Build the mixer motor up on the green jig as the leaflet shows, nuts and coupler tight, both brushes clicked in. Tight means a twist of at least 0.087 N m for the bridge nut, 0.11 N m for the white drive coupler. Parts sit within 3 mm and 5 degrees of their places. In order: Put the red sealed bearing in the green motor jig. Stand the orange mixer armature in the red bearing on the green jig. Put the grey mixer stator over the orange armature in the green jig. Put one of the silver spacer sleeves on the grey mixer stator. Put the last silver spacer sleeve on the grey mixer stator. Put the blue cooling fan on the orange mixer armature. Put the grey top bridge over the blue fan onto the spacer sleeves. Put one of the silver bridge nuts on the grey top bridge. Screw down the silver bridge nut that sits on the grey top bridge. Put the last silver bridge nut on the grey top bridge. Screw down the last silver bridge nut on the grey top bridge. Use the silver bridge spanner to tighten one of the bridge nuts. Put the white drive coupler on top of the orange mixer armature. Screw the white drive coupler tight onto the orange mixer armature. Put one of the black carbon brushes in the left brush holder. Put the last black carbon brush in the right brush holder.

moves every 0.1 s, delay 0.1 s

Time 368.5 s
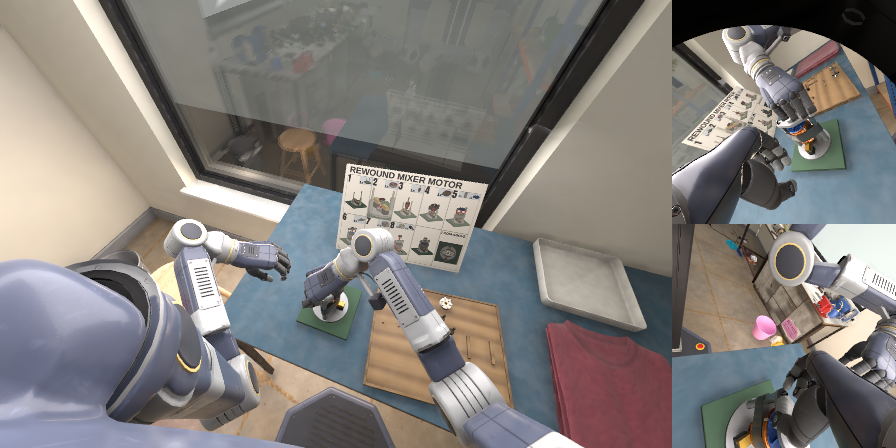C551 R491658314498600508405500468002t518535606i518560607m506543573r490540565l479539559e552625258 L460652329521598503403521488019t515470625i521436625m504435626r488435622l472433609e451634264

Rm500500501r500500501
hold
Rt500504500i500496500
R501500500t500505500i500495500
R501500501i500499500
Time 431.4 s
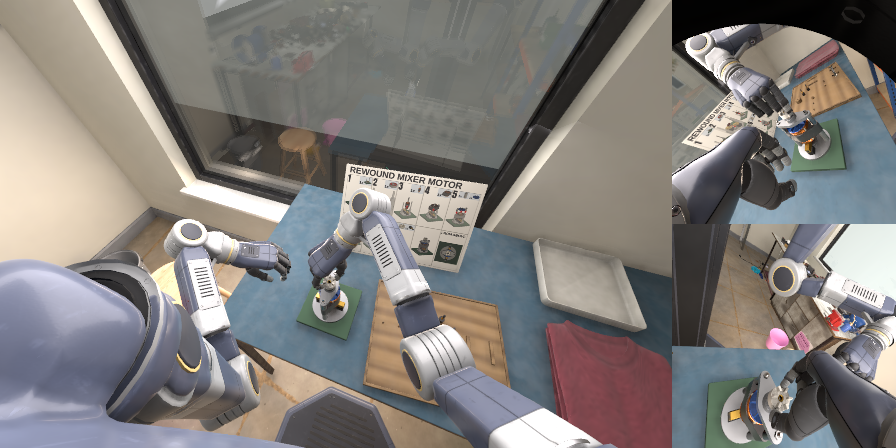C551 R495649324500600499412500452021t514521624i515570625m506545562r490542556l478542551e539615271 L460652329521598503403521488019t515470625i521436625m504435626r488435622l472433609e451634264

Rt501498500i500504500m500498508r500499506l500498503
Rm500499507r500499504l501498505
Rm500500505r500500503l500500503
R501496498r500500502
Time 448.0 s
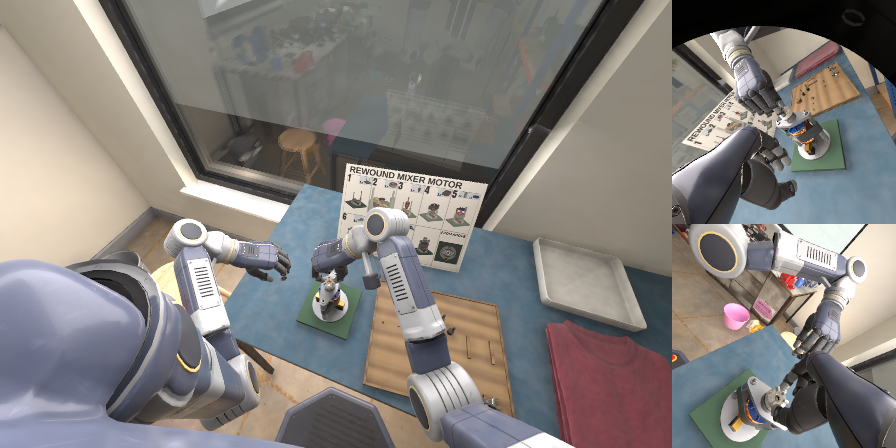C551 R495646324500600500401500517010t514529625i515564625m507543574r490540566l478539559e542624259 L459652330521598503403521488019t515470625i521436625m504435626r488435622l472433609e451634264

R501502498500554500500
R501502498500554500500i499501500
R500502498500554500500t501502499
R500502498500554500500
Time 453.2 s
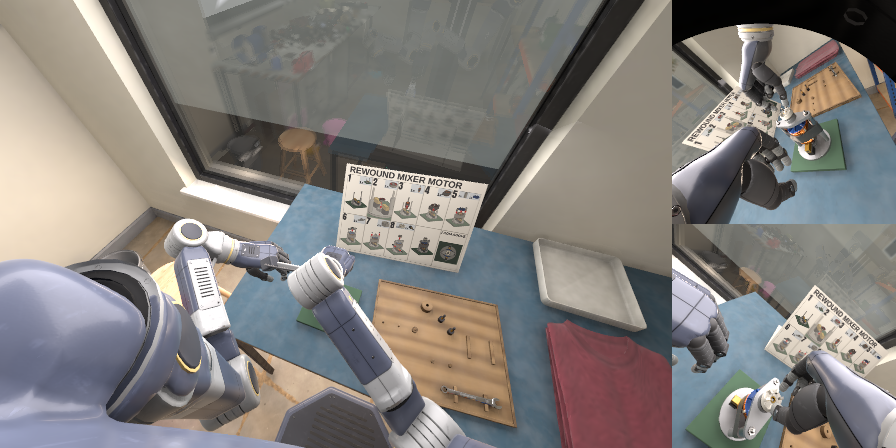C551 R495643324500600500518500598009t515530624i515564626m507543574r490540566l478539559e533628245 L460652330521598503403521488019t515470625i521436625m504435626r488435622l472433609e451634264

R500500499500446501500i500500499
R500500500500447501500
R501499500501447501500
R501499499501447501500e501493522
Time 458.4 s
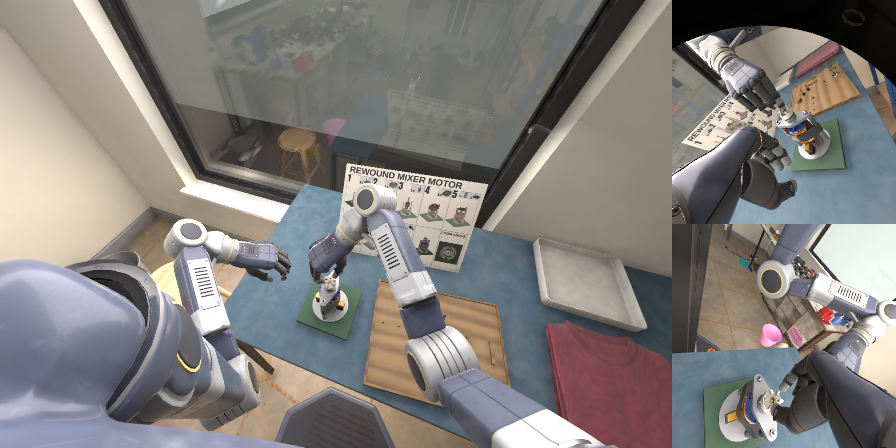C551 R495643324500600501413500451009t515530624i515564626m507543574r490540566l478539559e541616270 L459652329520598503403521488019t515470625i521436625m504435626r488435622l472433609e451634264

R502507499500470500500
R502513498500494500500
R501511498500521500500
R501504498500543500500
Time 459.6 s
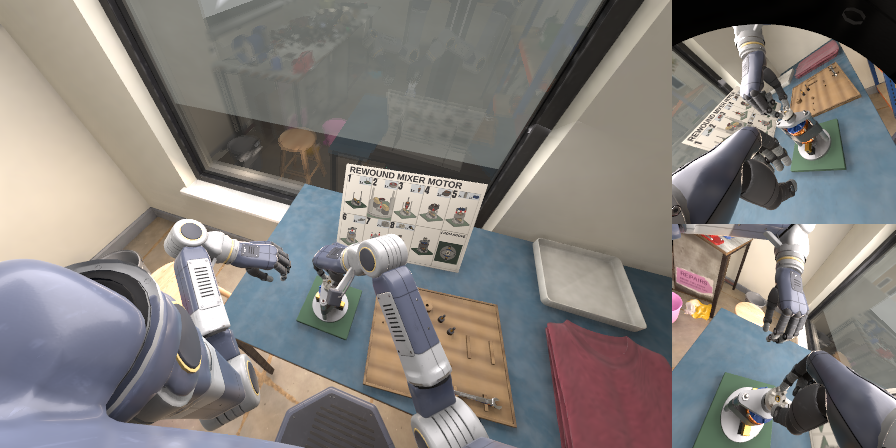C551 R495647324500600500429500570010t514529624i515564625m507543574r490540566l478539559e542629247 L459652330521598503403521488019t515470625i521436625m504435626r488435622l472433609e451634265

R501502499500554500500t501502500
R500501499501554500500
R500501498501555500500
R500501499500555500500
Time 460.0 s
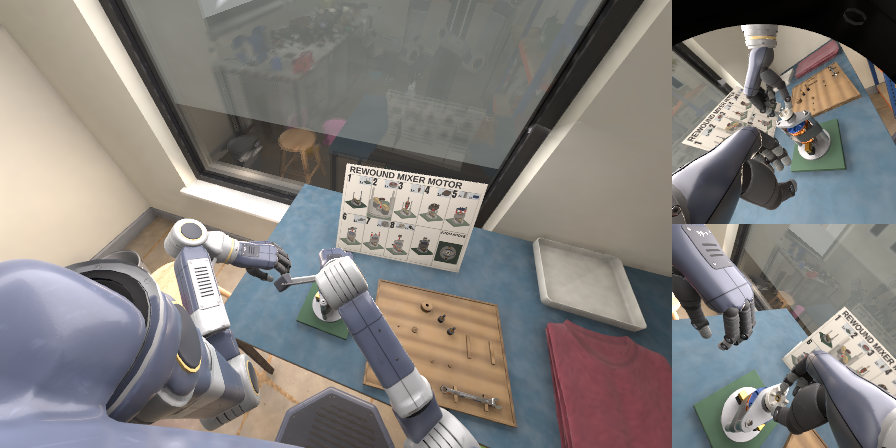C551 R495647324499600500503500600009t514529625i515564625m507543574r490540566l478539559e539630242 L460652330520598503403521488019t515470625i521436625m504435626r488435622l472433609e451634265

R501501499500554500500t502501500
R501500499500550500500
R501493498500532500500
R501487498500508499500
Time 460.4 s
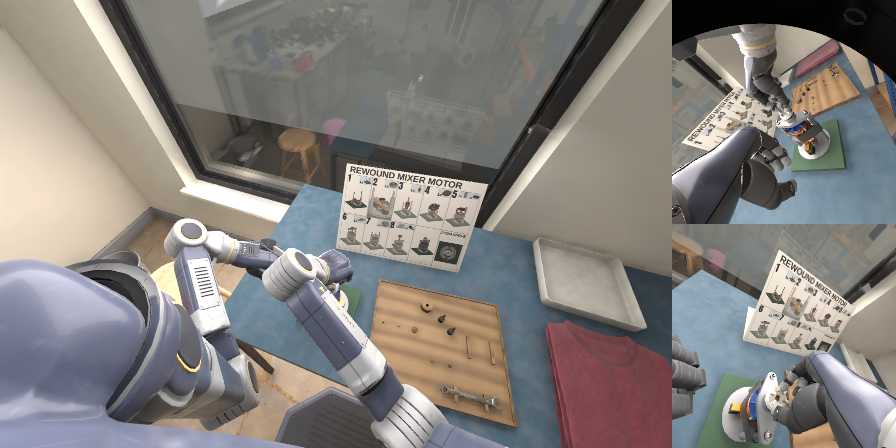C551 R495646324499600500570500571009t515530625i515565626m507543574r490540566l478539559e527625249 L460652330521598503403521488019t515470625i521436625m504435626r488435622l472433609e451634264

R501489499500480500500
R502495499500458500500t499500500
R502499498501448500500i500499500
R500499498501446500500t499499500
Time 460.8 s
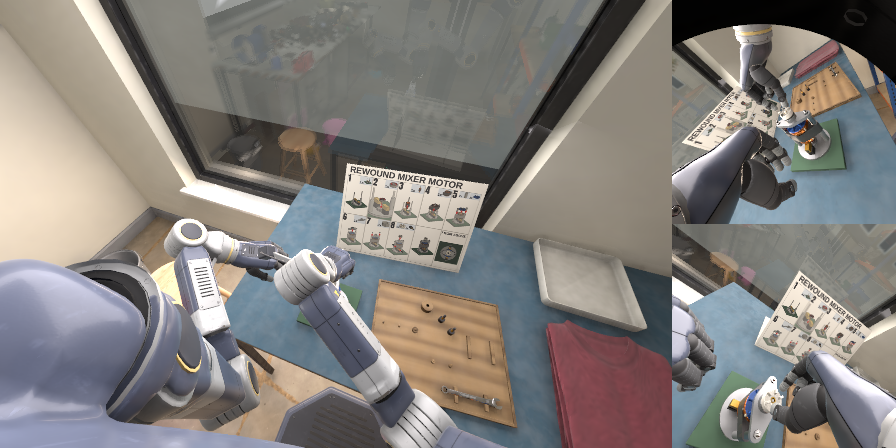C551 R495643324500600500537500593009t516530625i515565626m507543574r490540566l478539559e531626248 L460652330521598503403521488019t515470625i521436625m504435626r488435622l472433609e451634264

R500499499500447500500
R500500499500447500500
R500500499501447501500
R501499499501447501500
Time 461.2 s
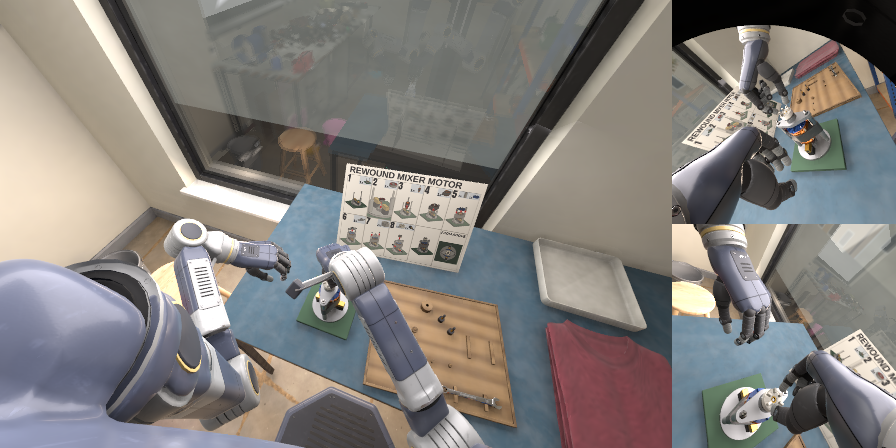C551 R495643324501600500457501590009t515529625i515564626m507543574r490540566l478539559e541630243 L460652330521598503403521488019t515470625i521436625m504435626r488435622l472433609e451634264

R501499499500447501500e500492523
R500499499500446501500
R500498500500446501500
R501499500500447500500
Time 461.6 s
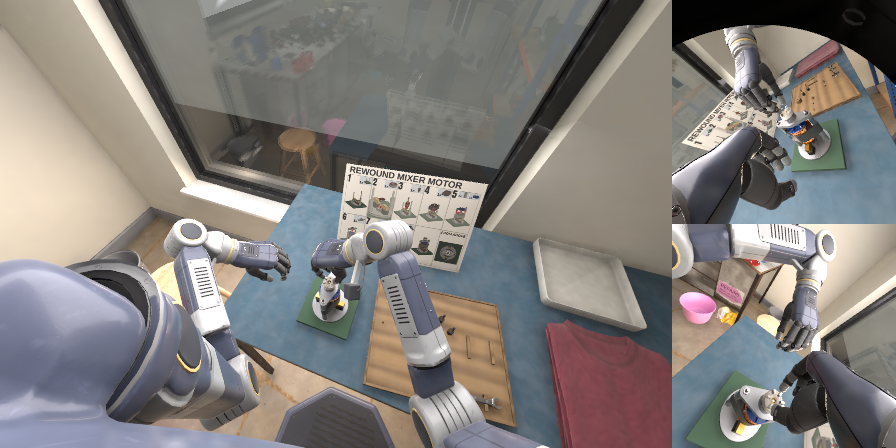C551 R495643324500600501405500530009t515529625i515564626m507543574r490540566l478539559e542627252 L459652330521598503403521488019t515470625i521436625m504435626r488435622l472433609e451634264

R501499499500447500500
R501499499499447500500
R501499499500447500500
R501498499500450500500
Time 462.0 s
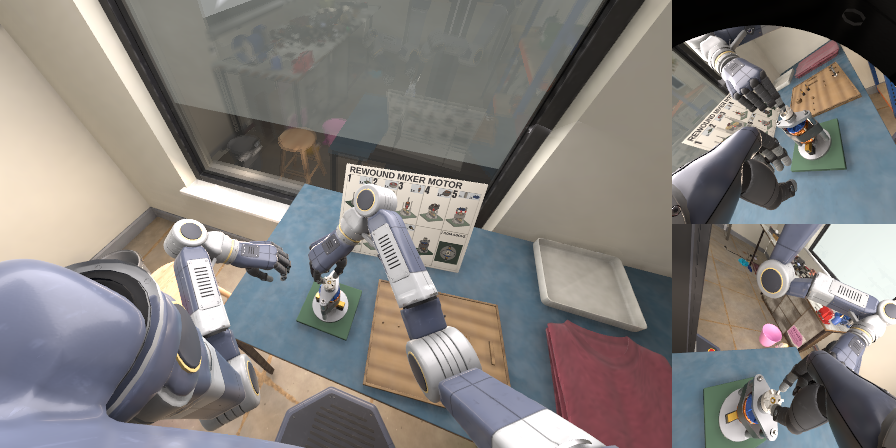C551 R495643324500600500413500451009t515529625i515564626m507543574r490540566l478539559e542616270 L459652329520598503403521488019t515470625i521436625m504435626r488435622l472433609e451634264

R501498499500470500500
R501499498500490500500
hold
hold
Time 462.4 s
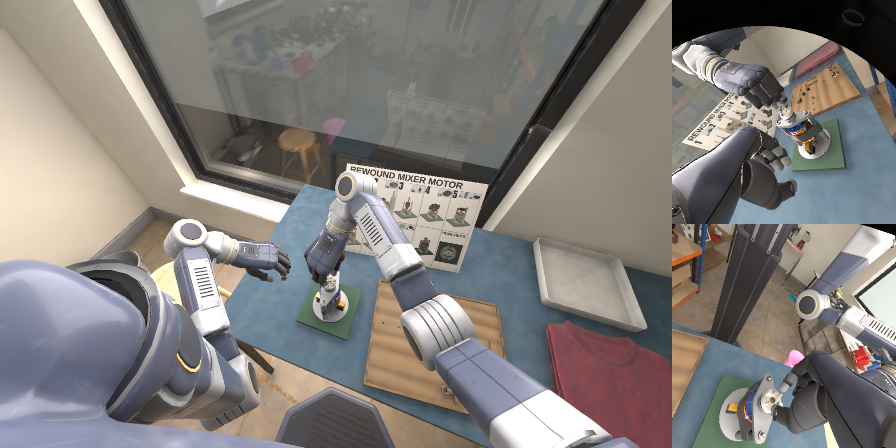C551 R496643324500600500437500422009t515529625i515564626m507543574r490540566l478539559e539606279 L460652329521598503403521488019t515470625i521436625m504435626r488435622l472433609e451634264

R500507499
R500513499500504500500
R500510499500523500500
R500504499500543500500
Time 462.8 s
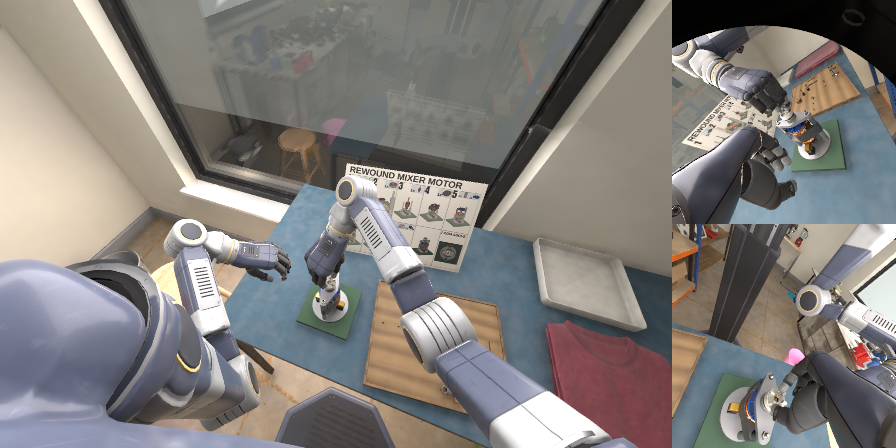C551 R495647324500600500432500427010t515529625i515564626m507543574r490540566l478539559e539607279 L460652329521598503403521488019t515470625i521436625m504435626r488435622l472433609e451634264

R501501498501552501500
R501502499501554501500i500501500
R501502499500554500500t501501500e501528456
R500502499499554500500
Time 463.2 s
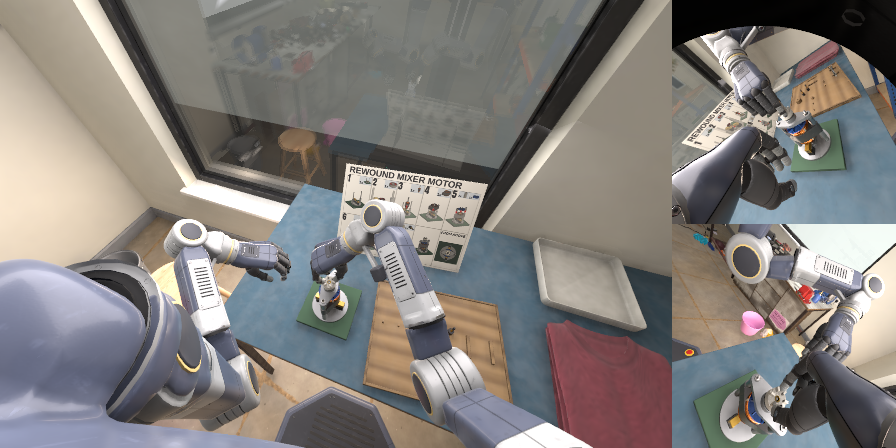C551 R495647324500600501400500496010t514529625i515564625m507543574r490540566l478539559e543621264 L459652330521598503403521488019t515470625i521436625m504435626r488435622l472433609e451634264

R501502499500554500500t501502500
R501502498500554500500t501502499
R501502498500554500500
R500502499500554500500t501502499i499501500
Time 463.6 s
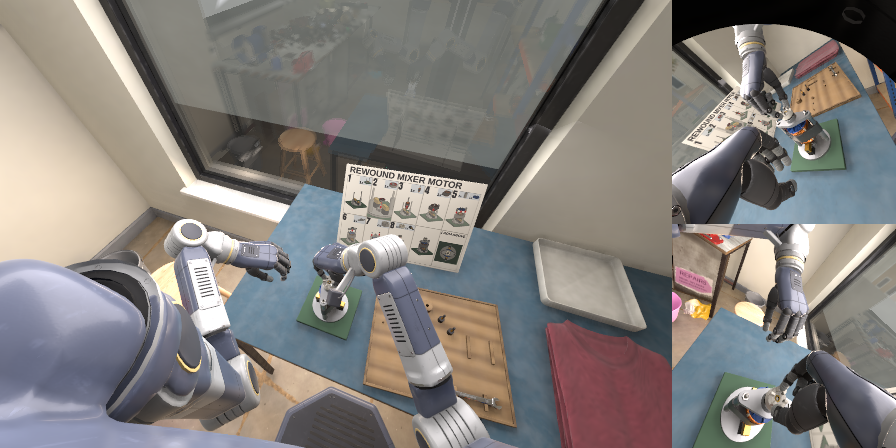C551 R495647324500600500429500571010t514529624i515564625m507543574r490540566l478539559e543630246 L459652330521598503403521488019t515470625i521436625m504435626r488435622l472433609e451634264

R500501499500554500500
R500501499500554500500
R500501499500554500500
R500501499500554500500t502502500
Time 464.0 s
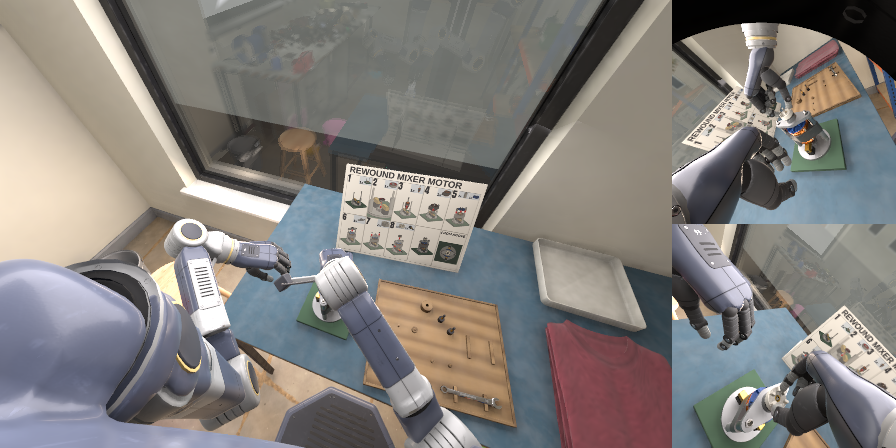C551 R495647324499600500503500600010t514529624i515564625m507543574r490540566l478539559e540630242 L460652330520598503403521488019t515470625i521436625m504435626r488435622l472433609e451634264

R500501499500554499500
R500499499500550499500
R500492498500531500500
R500486498500511500500
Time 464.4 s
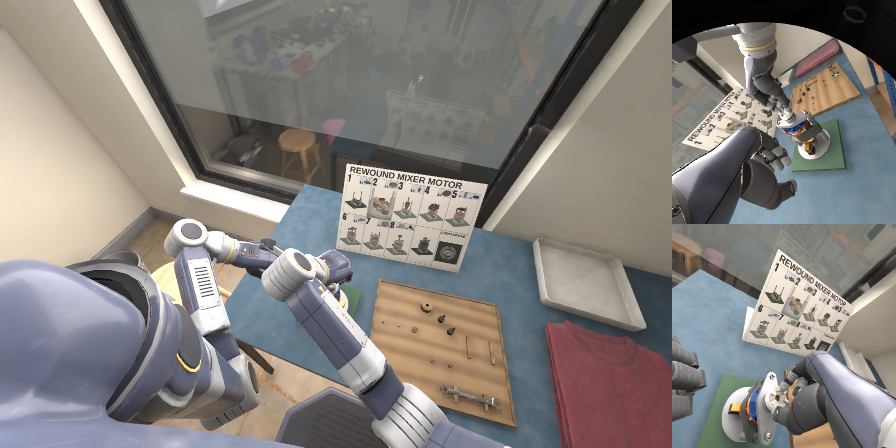C551 R495647324499600501570500571009t515530624i515565625m507543574r490540566l478539559e527624250 L460652330521598503403521488019t515470625i521436625m504435626r488435622l472433609e451634264

R501489498i500499500
R501495498t500499500
Rt499499500
hold
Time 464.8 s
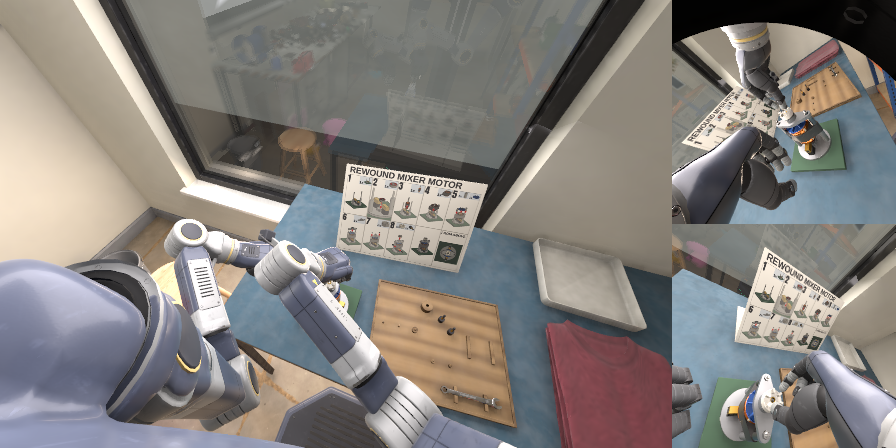C551 R495643324499600501573500568008t516531624i515564625m507543574r490540566l478539559e524622252 L460652330520598503403521488019t515470625i521436625m504435626r488435622l472433609e451634264

hold
hold
R501499499500480500500t500504500i501495500
R501498499500461500500
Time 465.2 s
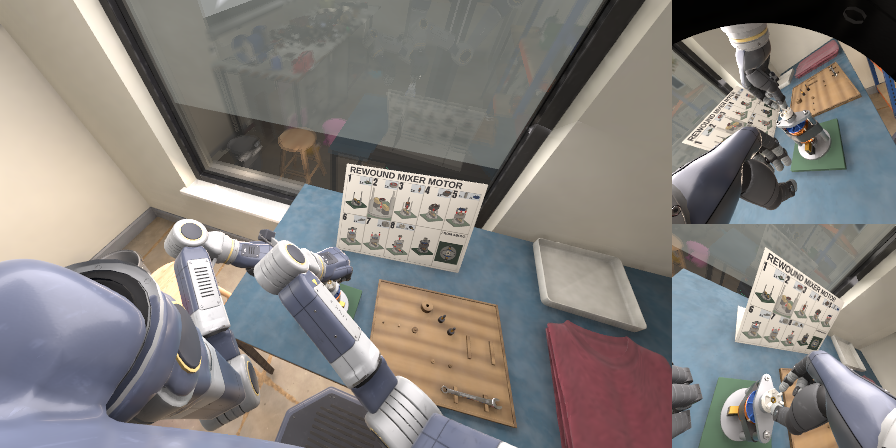C551 R495643324499600500570500571009t515530624i515564625m507543574r490540566l478539559e525622252 L460652330521598503403521488019t515470625i521436625m504435626r488435622l472433609e451634264

R502499498501455500500e526516481
R501499498501454500500i500497499
R501499498500454500500t500506499i501493498m500500498r500501499l500500499
R500500499500454500500t499500500i500498500m499500500r500501500l501500500
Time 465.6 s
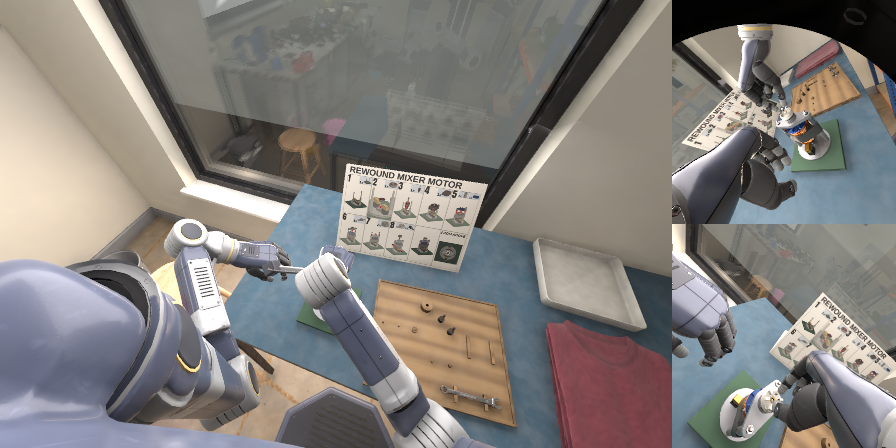C551 R495643324500600500508500600002t515534624i516558625m507543574r490540566l478539559e535629245 L460652330521598503403521488019t515470625i521436625m504435626r488435622l472433609e451634264

R500500499501454500500t500505499i501495499m500500499r500500499l500500499
R501500499501454500500t500498501i499504501m500500501r500500501l500500501
R501499499500454501500
R501499499500454501500i499504501
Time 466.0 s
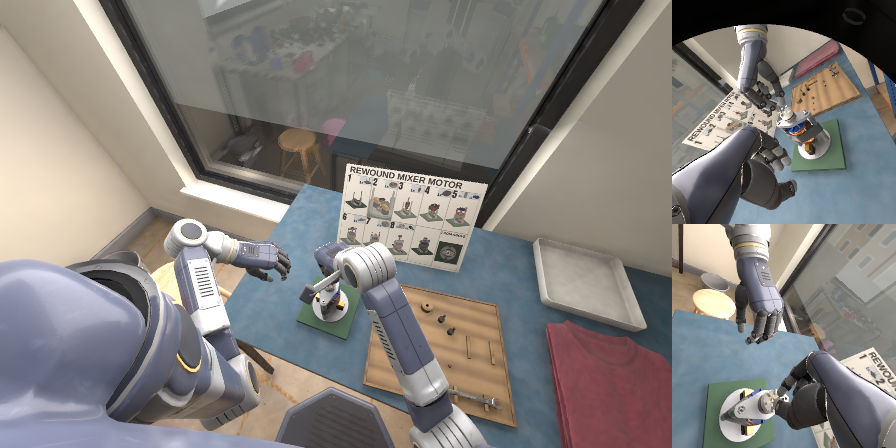C551 R495643324500600501442500581000t515536624i516556625m506543574r490540565l478539559e542630244 L460652330521598503403521488019t515470625i521436625m504435626r488435622l472433609e451634264

R501500499500454500500
R501500499500457500500
R501499499500473500500
R501499499
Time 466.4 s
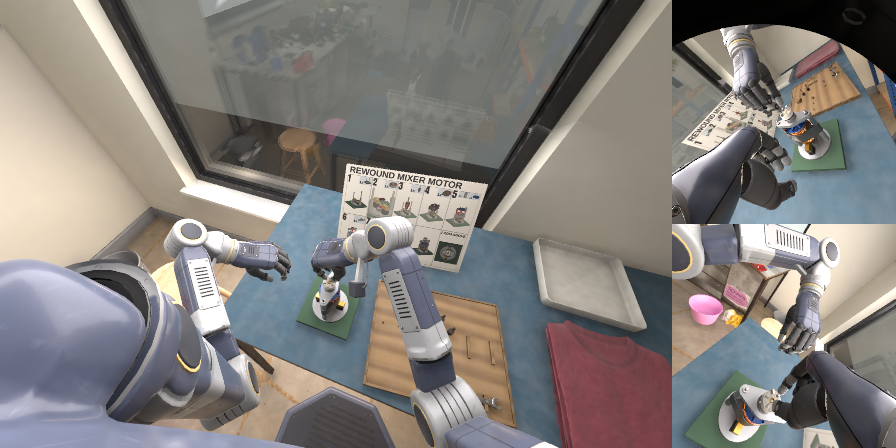C551 R495643324500600501404499530001t515535625i516559625m506544574r490541566l478539560e543627254 L459652330521598503403521488019t515470625i521436625m504435626r488435622l472433609e451634264

hold
hold
hold
R501502499
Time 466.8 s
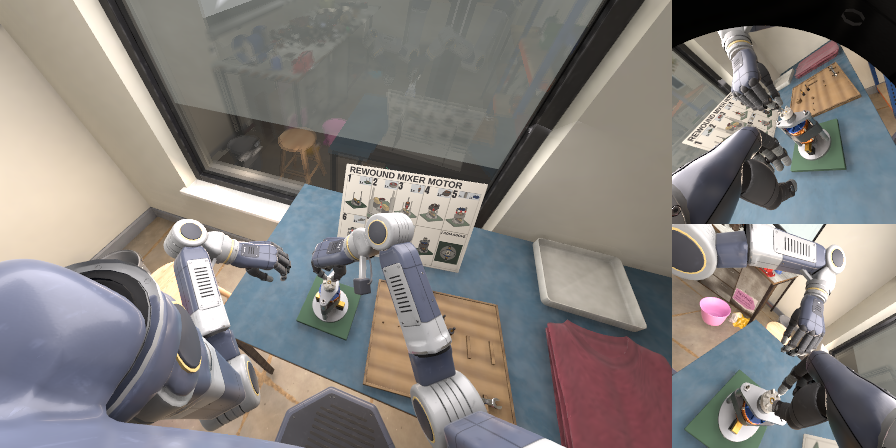C551 R495643324500600501404500526001t515535625i516559625m506544574r490541566l478539560e543626256 L460652330521598503403521488019t515470625i521436625m504435626r488435622l472433609e451634264

R501505499
R501505498
hold
hold
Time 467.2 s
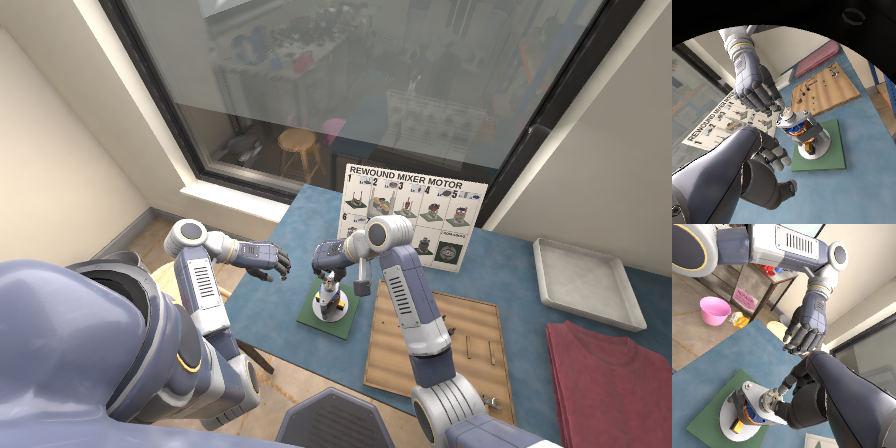C551 R495645324500600500404500527001t515535625i516559625m506544574r490541566l478539560e543626255 L460652329521598503403521488019t515470625i521436625m504435626r488435622l472433609e451634264

R500500499
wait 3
R501502499
R501505499
R501508498
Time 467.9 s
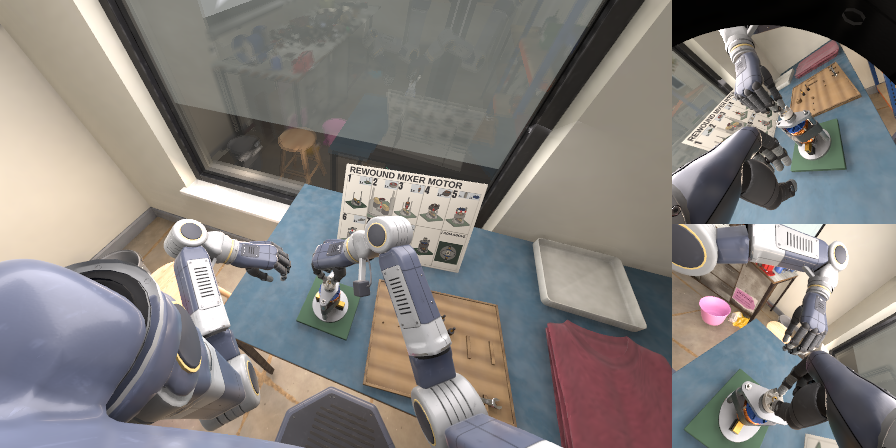C551 R495645324500600501404499527001t515535625i516558625m506544574r490541566l478539560e543626255 L460652330521598503403521488019t515470625i521436625m504435626r488435622l472433609e451634264

R501509498
R501511498
R501513498499501500500i500501501
R501515498499509500500t500501500
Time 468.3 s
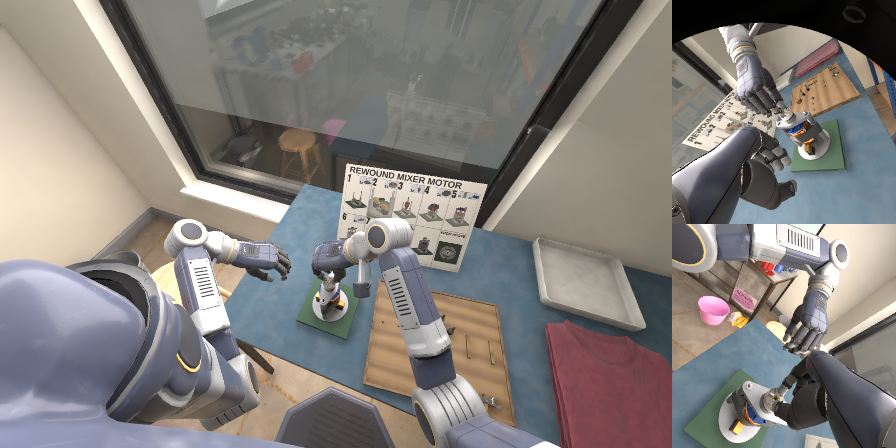C550 R495646325499600502404499527002t515534625i516558625m506544574r490541566l478539560e543627255 L459652330521598503403521488019t515470625i521436625m504435626r488435622l472433609e451634265

R501517498498517499500
R502518498498521499500
R502518498498522499500i499501500
R502518498498522499500t503503500
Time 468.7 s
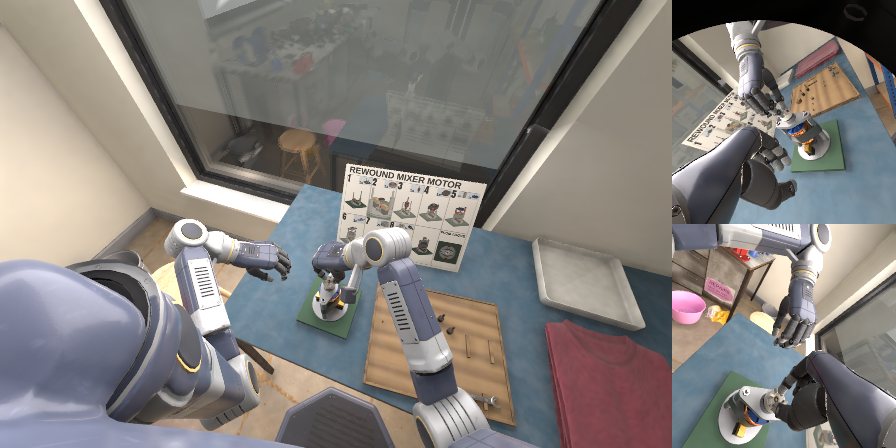C550 R495647325499600502414498550003t512533624i516559626m506544574r490541566l478539560e544629251 L460652330520598503403521488019t515470625i521436625m504435626r488435622l472433609e451634266

R501517499498522499500
R502517499498522499500t506506499
R503518498498522499500
R503519498498522499500t508507499i500499499
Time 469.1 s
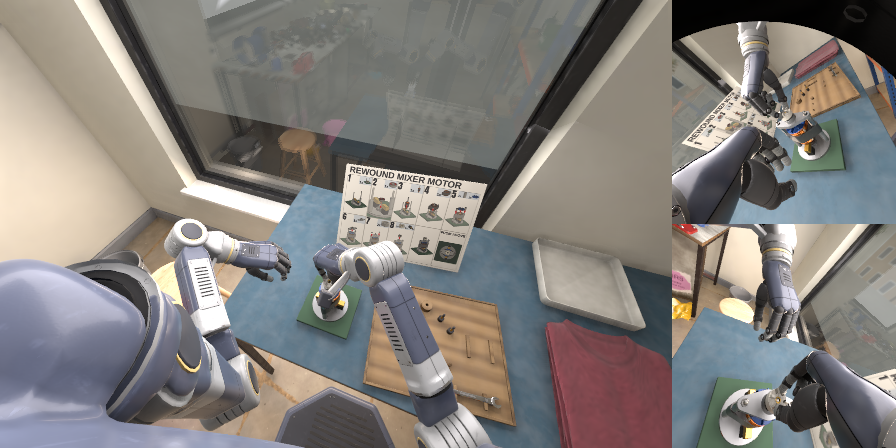C550 R494647325499600502435498576006t511531625i516560626m506544574r490541566l478539560e544630245 L460652330520598503403521488019t515470625i521436625m504435626r488435622l472433609e451634266

R502519498498522499500t508508499i499498499
R502520498498522499500t509508499
R502520498497522499500t506507499i500495499
R502520499497522499500t506510497i502490497m500500498r500500498l501500498
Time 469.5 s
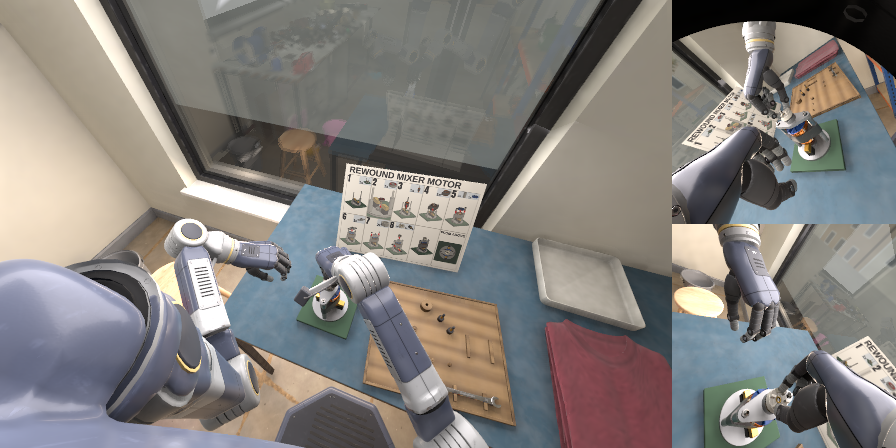C550 R494647326499600503462497592005t511532624i515562626m506544574r490541566l478539560e543631242 L459652330520598503403521488019t515470625i521436625m504435626r488435622l472433609e451634266

R502520499498523500500t506515496i503485495m500500497r500500497
R503520498497523500500t506517495i502484495m500500497l501500497
R503521497497522499500m500500497r500500497l501500497
R503521497497523499500m500500497r500500497
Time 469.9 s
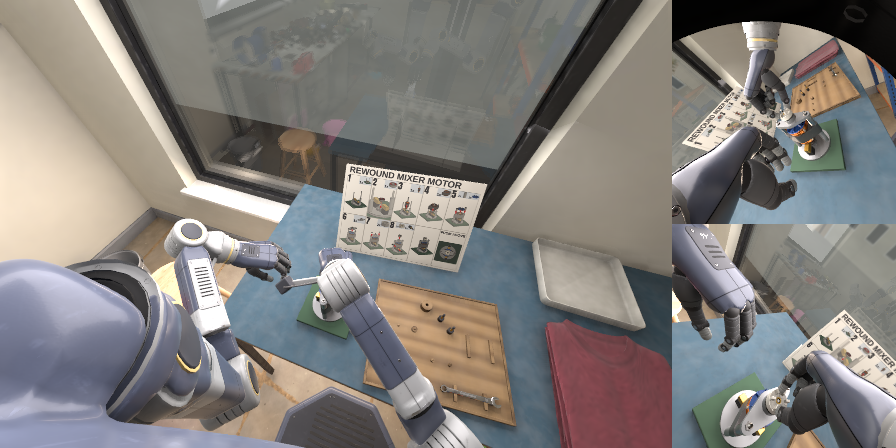C550 R494647326498600503494497600006t508531624i516560625m507544571r490540563l479539557e541631242 L460652330521598503403521488019t515470625i521436625m504435626r488435622l472433609e451634266

R503521497497523499500i502485495m500500497l500500498
R503521497496522499500m500500497r500500497l500500498
R503521496496521499500
R503521496496514499500m500500497r500500497l500501498
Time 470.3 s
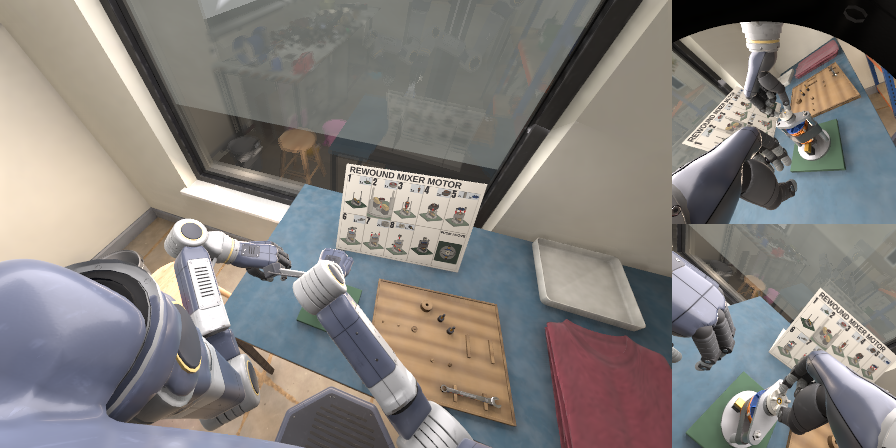C550 R494647326498600504527497596005t507532623i516560626m507544568r491540560l479539554e537629245 L460652330520598503403521488019t515470625i521436625m504435626r488435622l472433609e451634266

hold
hold
R503512496t509516496m500500498r499501499l500500499
R503503496t509512498i502490497m500500501r499500501l500500501
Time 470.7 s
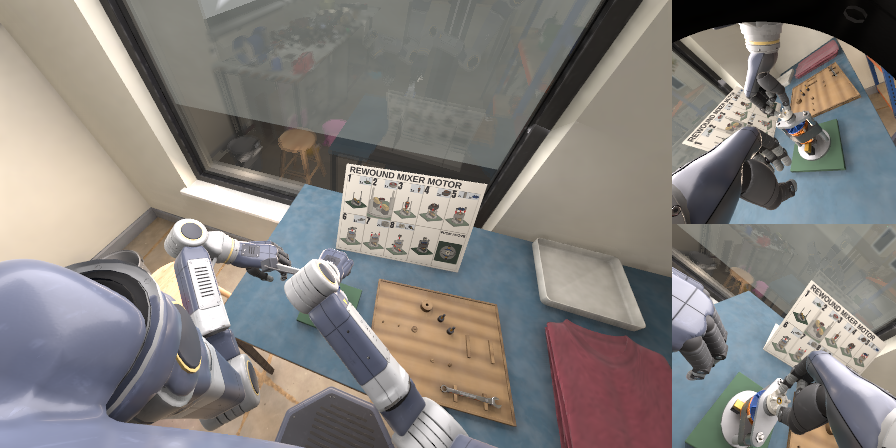C550 R494647326499600503534497594006t507532624i515560626m507544565r491540558l479540553e535629246 L460652330521598503403521488019t515470625i521436625m504435626r488435622l472433609e451634265

R502492498t507503500i500498499m500501504r500500504l500499504
R503482498t505497500i500504499m500500505r500500508l500499503
R513476496t502496500i499505500m500498505r500500506l500499506
R527482491m499498505r500500504
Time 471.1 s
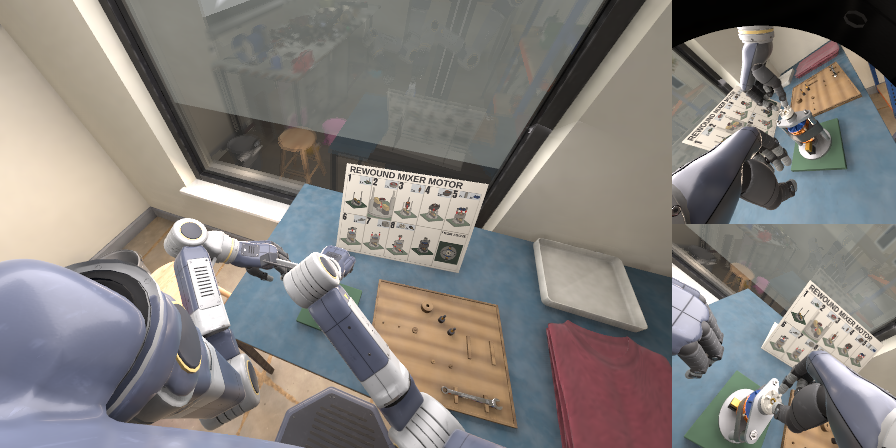C551 R496642324500600501534500594006t515531624i516561625m507544569r490540563l479539556e534628246 L460652329521598503403521488019t515470625i521436625m504435626r488435622l472433609e451634264

R539495488500499500500t500498500r500500502
R546505487
R548511487499499500500m500501501
R547513486m500501501
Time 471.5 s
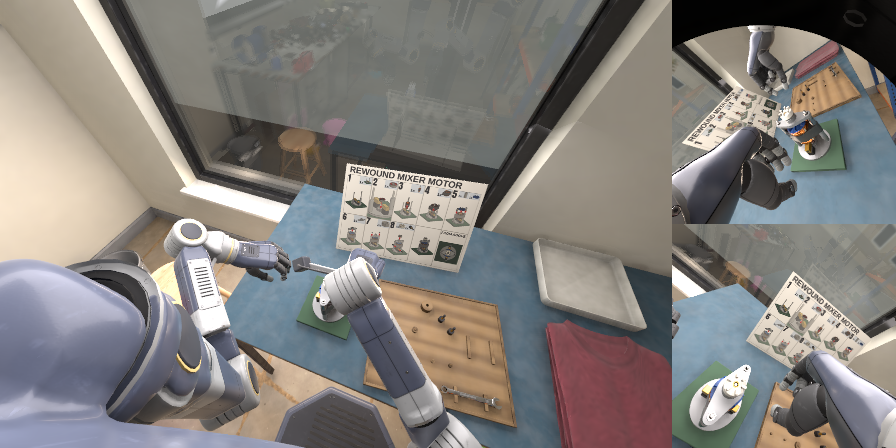C551 R513641320499600500533500594011t515528624i515566626m506542573r490540566l478539560e541631241 L460652330521598503403521488019t515470625i521436625m504435626r488435622l472433609e451634264

R547514485
R547515486499499499500m500501501
R548516486
R547516487500499500500
